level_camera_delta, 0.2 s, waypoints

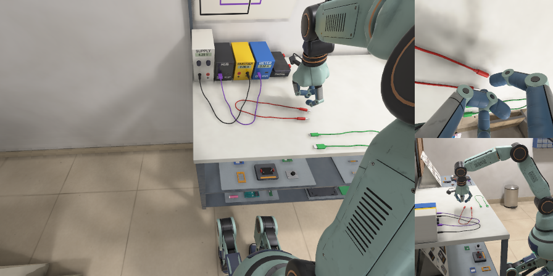R 343 410 426, 29 96 -6, 93 -29 -20, 27, tips 0 28 101, 16 9 133, -16 9 133. Base. Camera 451, 0 84 55, 100 0 0

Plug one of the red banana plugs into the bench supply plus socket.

R501518496500504500501t500500500i500500500m500500500 B500500500
